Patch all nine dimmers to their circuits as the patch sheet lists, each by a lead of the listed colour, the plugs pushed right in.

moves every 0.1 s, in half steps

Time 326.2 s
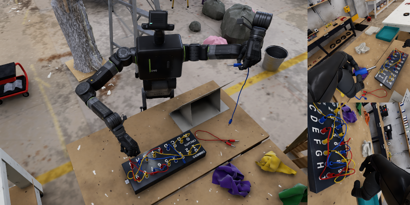C551 R456787391484591461593500462017t517525606i517569608m507544574r490540566l479539559e390749475 L593685451466594501502500600002t517466606i518442608m507455562r490457556l478458551e628707509

L478496502500502500500
L458494500500504500500
L439494498500506498500
L433494497500506498500e486486483
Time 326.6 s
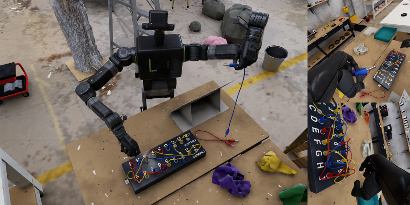C551 R456787391484591461593500462017t517525606i517569608m507544574r490540566l479539559e390749475 L586684450466594501504500600002t517466606i518442608m507455562r490457556l478458551e627706507

L429492497500506500500
L423490498500508500500
L415492499500508500500
L407494500500508500500
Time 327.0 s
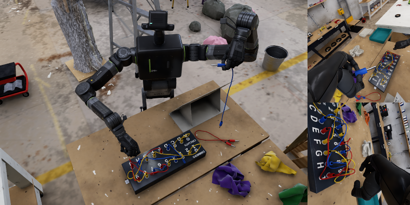C551 R456787391484591461593500462017t517525606i517569608m507544574r490540566l479539559e390749475 L571683449467594503509500600002t517466606i518442608m507455562r490457556l478458551e622702502

L396496503500510502500
L388498508498512500500e464476466
L385504514500512500500e462476468
L384508524500512500500e462478468
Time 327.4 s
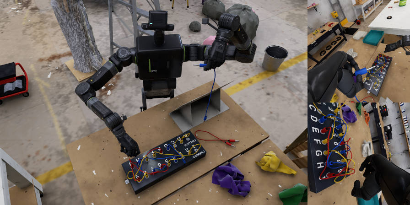C551 R456787391484591461593500462017t517525606i517569608m507544574r490540566l479539559e390749475 L549683450467594506517500599002t517466606i518442608m507455562r490457556l478458551e615698494

L385516534500512502500e462482468
L390520544498512502500
L401528549500510500500
L407530552500510500500
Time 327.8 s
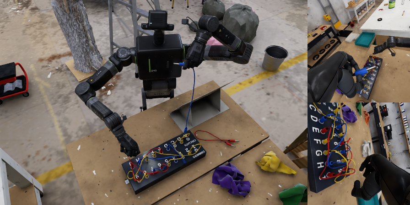C551 R455787391484591461593500462017t517525606i517569608m507544574r490540566l479539559e390749475 L527688458467594508524500597002t517466606i518442608m507455562r490457556l478458551e608694488

L415532553500510500500
L425534552500510502500
L435538547500510502500
L442540540500508502500
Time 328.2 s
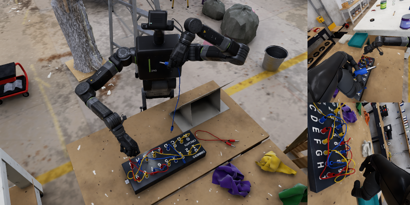C551 R455787391484591461593500462017t517525606i517569608m507544574r490540566l479539559e390749475 L510695467468594510531500595002t517466606i518442608m507455562r490457556l478458551e601692484

L451544535500508500500e478498486
L457546531500508498500e481498488
L466548524499502494500
L470552521499498490500
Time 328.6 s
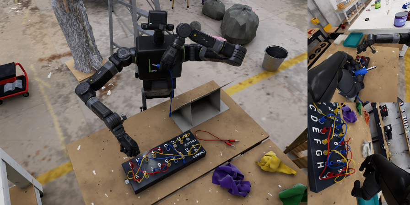C551 R455787391484591461593500462017t517525606i517569608m507544574r490540566l479539559e390749475 L501705473470595512535500594002t517466606i518442608m507455562r490457556l478458551e597691481

L478560516498494484500
L483568512498492480500
L492578505499490476500
L502584498499488474500
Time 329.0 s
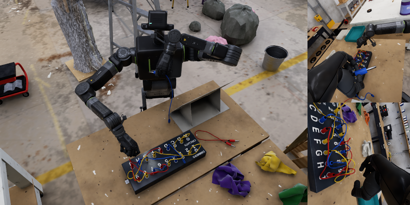C551 R455787391484591461593500462017t517525606i517569608m507544574r490540566l479539559e390749475 L498719475482598510530496595002t517466606i518442608m507455562r490457556l478458551e590689478

L509588489497486472500
L514594480497486470500
L521598468497486468500
L528600459496486466500e465514478
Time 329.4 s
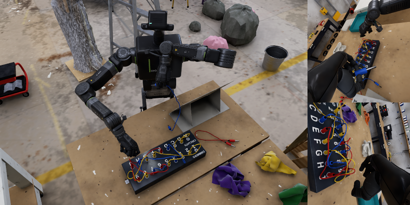C551 R455787391484591461593500462017t517525606i517569608m507544574r490540566l479539559e390749475 L501739470502600508519492598002t517466606i518442608m507455562r490457556l478458551e582691474

L533596450496486466500e466516480
L534594444496484466500
L538592438496484464500
L539588435496484464500
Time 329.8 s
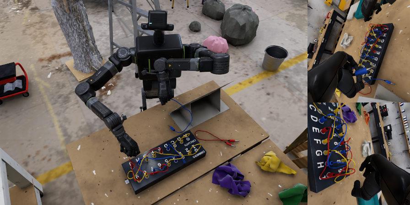C551 R455787391484591461593500462017t517525606i517569608m507544574r490540566l479539559e390749475 L508758459525597508506491599002t517466606i518442608m507455562r490457556l478458551e575696469

L541586431496484466500
L543584429496484466500
L543584429496486466500
L541584431496486464500e449544477
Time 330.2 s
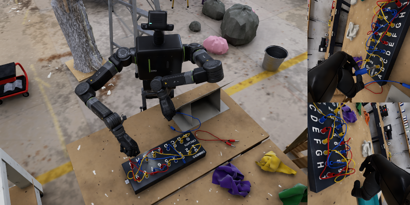C551 R455787391484591461593500462017t517525606i517569608m507544574r490540566l479539559e390749475 L517776445546588510493492599002t517466606i518442608m507455562r490457556l478458551e568704464

L539588434496486464500e439552478
L535592436494484464500e438558480
L530598444494486466500e442586480
L525598455495488470500e456614483
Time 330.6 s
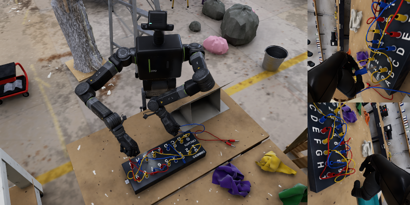C551 R455787391484591461593500462017t517525606i517569608m507544574r490540566l479539559e390749475 L525794432566574515481497598002t517466606i518442608m507455562r490457556l478458551e556716460

L519596470498492480500e483622490
L512584483e500604498
L507548493e506560501
hold
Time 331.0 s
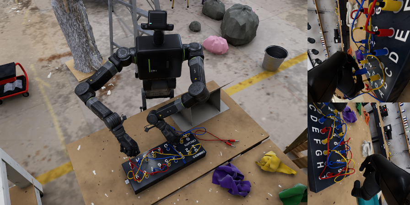C551 R455787391484591461593500462017t517525606i517569608m507544574r490540566l479539559e390748475 L528810427572568517477500597002t517466606i518442608m507455562r490457556l478458551e554736459

hold
L500496502
L500498502
hold
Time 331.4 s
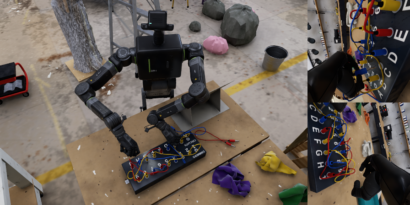C551 R455787391484591461593500462017t517525606i517569608m507544574r490540566l479539559e390749475 L528810427571568517478500597002t517466606i518442608m507455562r490457556l478458551e554737459

hold
L504498502
hold
L504498502
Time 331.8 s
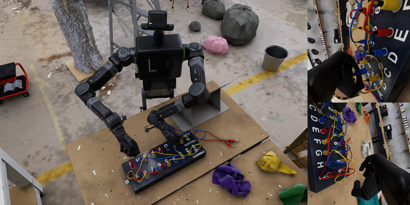C551 R455787391484591461593500462017t517525606i517569608m507544574r490540566l479539559e390749475 L528810427571568517477500597002t517466606i518442608m507455562r490457556l478458551e555737459

hold
hold
hold
hold
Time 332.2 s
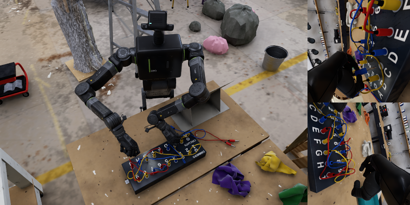C551 R455787391484591461593500462017t517525606i517569608m507544574r490540566l479539559e390749475 L528811427571568517478500597002t517466606i518442608m507455562r490457556l478458551e555737459

hold
hold
L506498503500500496500
L510498503499500492500e496516500
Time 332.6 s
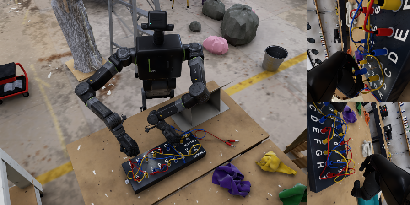C551 R455787391484591461593500462017t517525606i517569608m507544574r490540566l479539559e390749475 L528810427572567517477500597002t517466606i518442608m507455562r490457556l478458551e555737459

L512500503499500488500e500522502
L514500503499498488500t501484491i504518488e498522502
L514500503499498488500e496518502
L512500503499500490500e498518502
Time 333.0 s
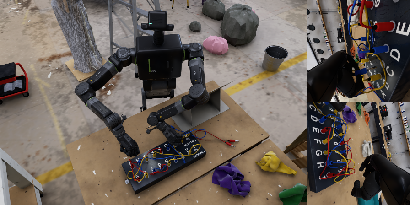C551 R455787391484591461593500462017t517525606i517569608m507544574r490540566l479539559e390749475 L531810427577562517477503597002t516466606i518442608m507455562r490457556l478458551e554741459

L508510503e498524502
L506516501e502528504
L504516502
L500512502
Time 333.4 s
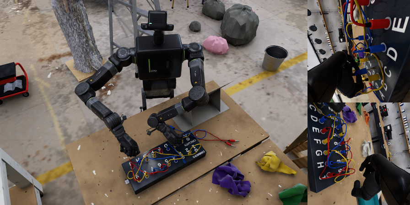C551 R455787391484591461593500462017t517525606i517569608m507544574r490540566l479539559e390749475 L532813427579560517477503597002t516466606i518442608m507455562r490457556l478458551e555745460

L486506503e486518503
L472500503e481528506
L464498502
L468498503
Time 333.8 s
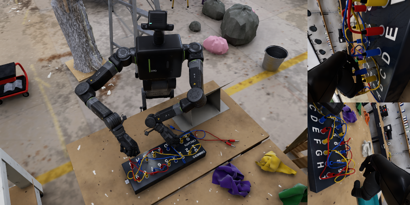C551 R455787391484591461593500462017t517525606i517569608m507544574r490540566l479539559e390749475 L527814427579560517477503597002t516466606i518442608m507455562r490457556l478458551e552749460

L480498502
L496498502
L516498502
L532498503
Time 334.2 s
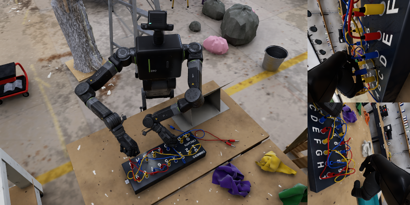C551 R455787391484591461593500462017t517525606i517569608m507544574r490540566l479539559e390749475 L525814427579560516477503597002t516466606i518442608m507455562r490457556l478458551e550750461

L528502501
L512506501
L500506502e496512502
L498506502e494514503
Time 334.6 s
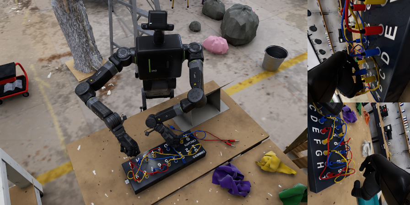C551 R455787391484591461593500463017t517525606i517569608m507544574r490540566l479539559e390749475 L529815427579560516477504597002t515466606i518442608m507455562r490457556l478458551e553750461

L494506503e492512503
L490506501
hold
hold
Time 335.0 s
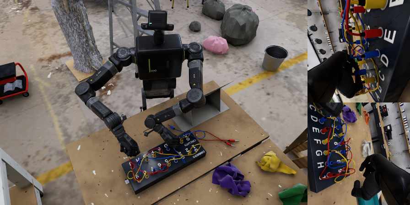C551 R455787391484591461593500462017t517525606i517569608m507544574r490540566l479539559e390749475 L527815426579560516477504597002t514466606i518442608m507455562r490457556l478458551e552751461

hold
hold
Lt506485492
hold
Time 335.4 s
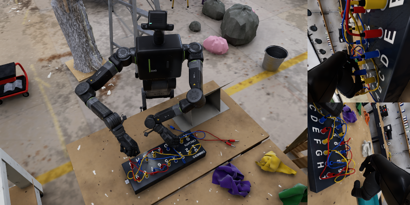C551 R455787391484591461593500462017t517525606i517569608m507544574r490540566l479539559e390749475 L527815426579560516477504597002t514466606i518442608m507455562r490457556l478458551e552751461

L499504506
L499498506
L500492504
L500488504e496484496
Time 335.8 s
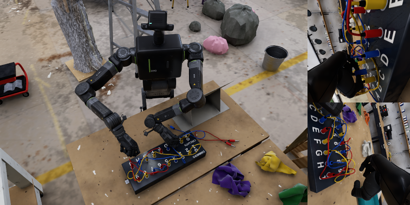C551 R455787391484591461593500462017t517525606i517569608m507544574r490540566l479539559e390749475 L527815427578560516477503597002t516466606i518442608m507455562r490457556l478458551e552751461

L502484502e491480495
hold
hold
hold
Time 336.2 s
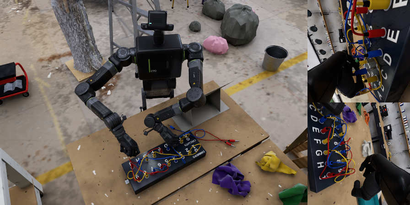C551 R455787391484591461593500462017t517525606i517569608m507544574r490540566l479539559e390749475 L527813427579560516477503597002t517466606i518442608m507455562r490457556l478458551e552748460

hold
hold
hold
L504496504500500498500
L508498503498500496500
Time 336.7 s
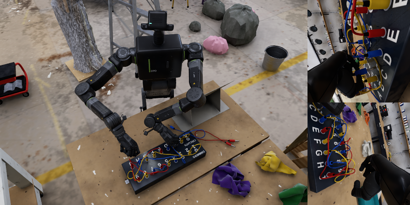C551 R455787391484591461593500462017t517525606i517569608m507544574r490540566l479539559e390749475 L527813427579559517477503597002t517466606i518442608m507455562r490457556l478458551e552748460

L512498503495500494500e494494499
L512500503495500494500e494492499
L508502501e496500500
L504508502
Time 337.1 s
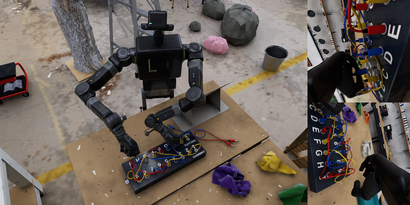C551 R455787391484591461593500462017t517525606i517569608m507544574r490540566l479539559e390749475 L529813427581557515477507597002t517466606i518442608m507455562r490457556l478458551e551748460

L502510502
L500510502t503484491i504517489
L500508502
L498508502e498516504
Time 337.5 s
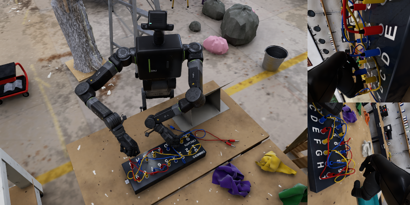C551 R455787391484591461593500462017t517525606i517569608m507544574r490540566l479539559e390749475 L529815427581557515477507597002t516466606i518442608m507455562r490457556l478458551e551749460

L494508503
L492508501
L492508503
hold
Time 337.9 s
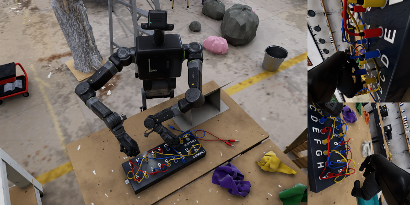C551 R455787391484591461593500462017t517525606i517569608m507544574r490540566l479539559e390749475 L528815426581557515477507597002t515466606i518442608m507455562r490457556l478458551e550751461

hold
hold
L501502506
L501494506e496488496
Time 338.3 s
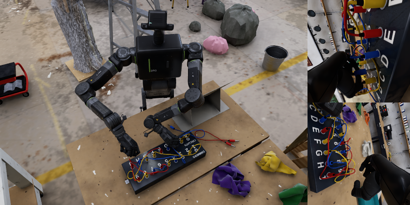C551 R455787391484591461593500462017t517525606i517569608m507544574r490540566l479539559e390749475 L527815426581557515477507597002t515466606i518442608m507455562r490457556l478458551e550751461

L500488504e498480496
L500482502e498480496
Le498486498
L502492504
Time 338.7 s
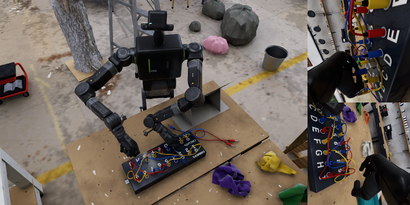C551 R455787391484591461593500462017t517525606i517569608m507544574r490540566l479539559e390749475 L527813426581557515477507597002t517466606i518442608m507455562r490457556l478458551e550747460

hold
hold
hold
hold
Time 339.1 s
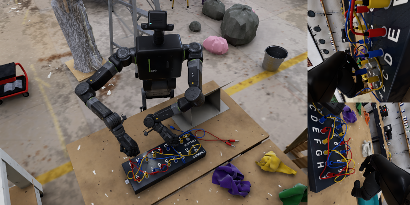C551 R455787391484591461593500462017t517525606i517569608m507544574r490540566l479539559e390749475 L527812427581557515477507597002t517466606i518442608m507455562r490457556l478458551e549747460

L506500503501500508500
L513502505501500514500e534504498
L513504505501500512500e532512501
L506508503e517520504
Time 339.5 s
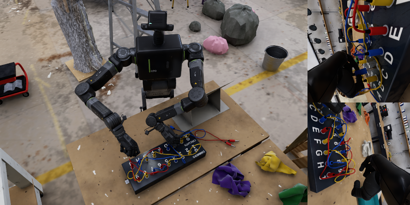C551 R455787391484591461593500462017t517525606i517569608m507544574r490540566l479539559e390749475 L529813427577562515477504597002t517466606i518442608m507455562r490457556l478458551e554748460

L502510502
L500510502
L500508502
L498506502e498514504
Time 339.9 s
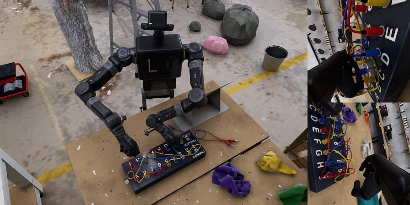C551 R455787391484591461593500462017t517525606i517569608m507544574r490540566l479539559e390749475 L528816427577562516477504597002t517466606i518442608m507455562r490457556l478458551e554750461

L494504501e494518505
L492502501e494514505
hold
hold
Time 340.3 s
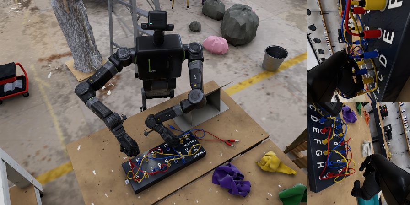C551 R455787391484591461593500462017t517525606i517569608m507544574r490540566l479539559e390749475 L527816427577562516477504597002t517466606i518442608m507455562r490457556l478458551e554753461

L500498502
hold
hold
L492506501501500506500e500514504
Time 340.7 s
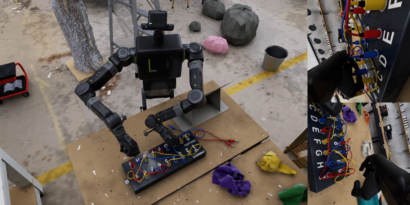C551 R455787391484591461593500462017t517525606i517569608m507544574r490540566l479539559e390749475 L527816427577562516477504597002t517466606i518442608m507455562r490457556l478458551e553753461

L486516501503500510500e501528508
L490526501503500512500
L496536504503502512500
L498536504t503483490i504518489
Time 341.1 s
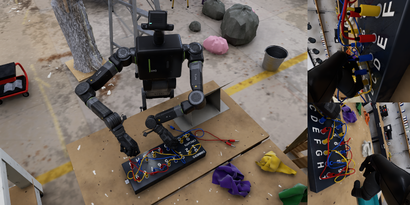C551 R455787391484591461593500462017t517525606i517569608m507544574r490540566l479539559e390749475 L525821426572567516477501597002t516466606i518442608m507455562r490457556l478458551e554757463

L501540506
L501530506
hold
hold
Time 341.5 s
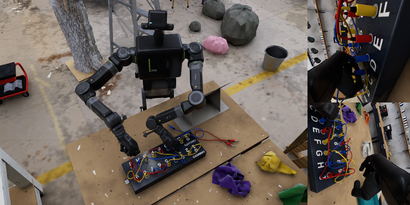C551 R455787391484591461593500462017t517525606i517569608m507544574r490540566l479539559e390749475 L525823426571569516476502597002t515466606i518442608m507455562r490457556l478458551e555759463

L501520506504502500500
hold
L501518506t505484491
L500510504t504490496i502511493m500500503r500501502l500500501
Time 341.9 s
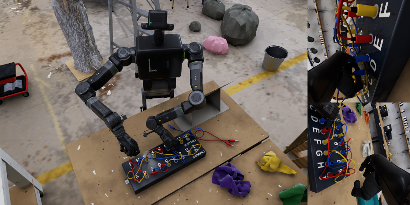C551 R455787391484591461593500462017t517525606i517569608m507544574r490540566l479539559e390749475 L525823426570569516476502597002t515466606i518442608m507455562r490457556l478458551e555759463

L502504504t503501500i500498498m500501508r500501504l501502505
L502500504t502508500i499490499m500500508r500502508l500501505
L498492502t502509501i499489500m500500504r500501508l500501504
L484470500t501508501i499490501m499502506e486500501
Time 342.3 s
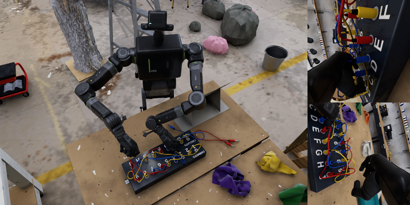C551 R455787391484591461593500462017t517525606i517569608m507544574r490540566l479539559e390749475 L524822426571569517477500597015t517474606i517432608m507456570r490460564l478460556e555759463

L469446495502504498500t500503500i499494500m499501505r500500504l500500502e480490498
L463424494502514502500i500498500l501500502e491468491
L467412495503526506500i500502500m500499501r500500501e508446483
L478408498505534508500e526430481
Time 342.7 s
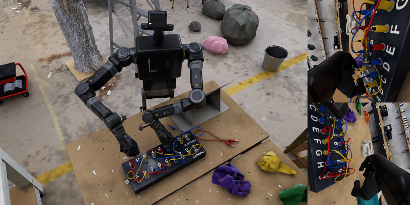C551 R455787391484591461593500462017t517525606i517569608m507544574r490540566l479539559e390749475 L517807424571570509489498599017t517476606i517430608m506457575r490460567l479460558e554753461

R509498507500496500500 L494414501507538509500l500501501e547430485
R527500525500484500500 L521418504507538509500e574436492
R547504543502470500500 L545426509505538510500e595446502
R560506556504464500500 L564436513505538510500e616450514
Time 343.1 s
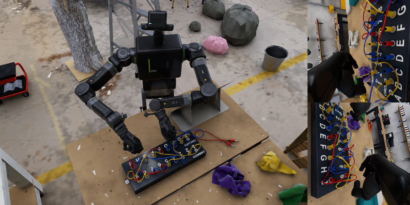C551 R461788396490591460597500476017t517525606i517569608m507544574r490540566l479539559e390749475 L521791424566575493517495598017t517476606i517431608m506457574r490460567l478461559e568740460

R565506560506462499500 L572446516505538512500
R567506563508460499500 L578452518507538509500
R571506565510460499500 L580456518507538509500
R574506569512462501500 L580458518507536509500
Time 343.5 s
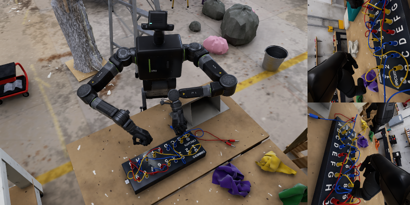C551 R475790409501593464600500503017t517525606i517569608m507544574r490540566l479539559e392751474 L536782427557579479543492590017t517476606i517431608m506457574r490460567l478461559e594732467

R576506570514462501500 L580458518505536512500
R578508572518464502500 L581458520505538510500
R580508574521466504500 L580458518505538510500
R580508576523468506500e557502464 L580460518507538509500
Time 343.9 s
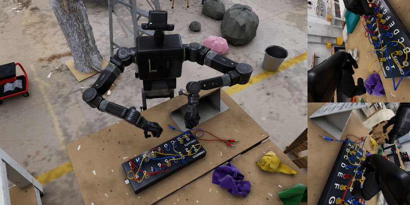C551 R491792424506597476596501527017t517525606i517569608m507544574r490540566l479539559e400754468 L552774430545584469566493575017t517476606i517431608m506457574r490460567l478461559e618729486

R581510578525470507500 L580458518507538511500
R577510578527474509500 L578458518505538512500
R573514583527476511500 L578458516505538510500
R566516588530480513500 L578458516505538510500
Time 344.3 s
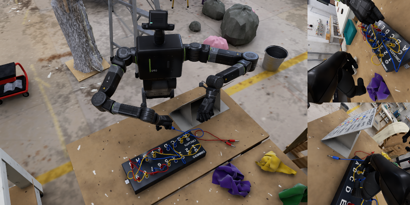C551 R507795441502600496589501545017t517525606i517569608m507544574r490540566l479539559e414755461 L567766433529588462584496555017t517476606i517431608m506457574r490460567l478461559e632727510

R560524588532482515500 L578458516505538510500
R551542581532486519500 L576458516505536510500
R542560570532490519500e571528490 L568460515505532508500
R530576553532492519500 L539476510502520504500
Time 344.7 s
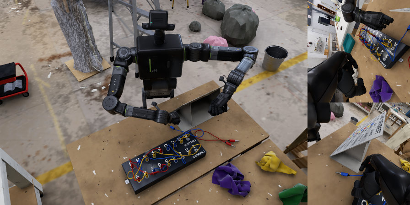C551 R517805457488598518585501553017t517525606i517569608m507544574r490540566l479539559e429759458 L582759436514590460594500534017t517476606i517431608m506457574r490460567l478461559e637728525

R520586540530496517500 L513490505
R516596533519498510500
R513604527 L494498503502500500500
R513604525e526544521
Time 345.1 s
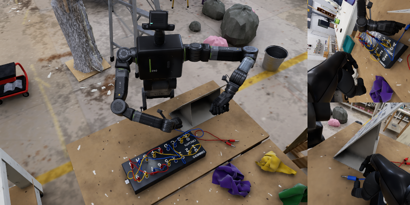C551 R520825464481594529584500554017t517525606i517569608m507544574r490540566l479539559e439770461 L582758436514591460595500533017t517476606i517431608m506457574r490460567l478461559e637728526

R510590521498500500500
R505552514
R501520506
hold
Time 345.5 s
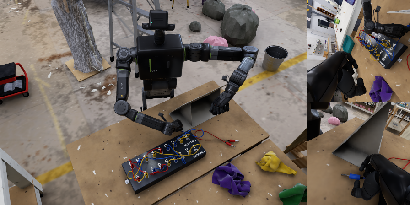C551 R521834466481594529584500555017t517525606i517569608m507544574r490540566l479539559e442774464 L583758436514591460594500533017t517476606i517431608m506457574r490460567l478461559e637728526

hold
hold
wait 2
L496496500
R498496500 L494496501
